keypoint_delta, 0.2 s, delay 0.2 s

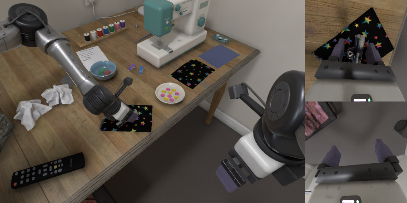R 178 322 136, 2 100 6, 90 -4 44, 94. L -86 567 452, 41 83 38, 68 0 -73, 58. Base. Camera 590, 1 74 67, 100 -2 0

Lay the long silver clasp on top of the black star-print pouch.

R500500500 L497478499504500497498500504 B500500500
